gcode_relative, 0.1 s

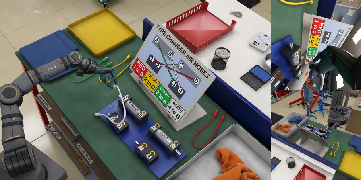R 578 -39 159, -25 -81 -53, 95 -30 2, 2, tips 14 28 104, 13 48 105, 5 38 53. Base. Camera -124 -611 1315, 51 33 -80, 58 -81 4

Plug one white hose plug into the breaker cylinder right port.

G91 G1 X0.0 Y0.0 Z0.0 A0.0 B0.0 C0.0 S0.0
